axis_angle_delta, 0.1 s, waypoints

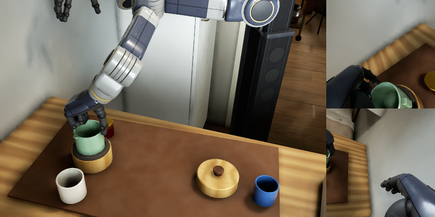R 555 10 310, 2 7 -100, 90 44 5, 96, tips 15 -12 123, 21 106 124, 4 106 125, -13 107 122, -28 104 102. L 590 332 123, 0 -1 -100, -88 47 -1, 47, tips 15 -4 125, 15 -87 125, 7 -45 63, -10 -43 56, -22 -42 50. Camera 583 1025 676, -22 -78 -59, -96 27 0

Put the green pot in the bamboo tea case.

right position: 0.0 0.0 0.0; rotation: 0.54 -0.82 -0.21 0.1
left position: 0.0 0.0 -2.3; rotation: 0.47 0.32 0.82 1.6; gripper: 3.2; thumb: 0.2 -2.5 -0.2; index: 0.2 2.4 -0.2; middle: 0.0 0.0 0.0; ring: 0.0 0.1 0.0; little: 0.1 0.1 0.1
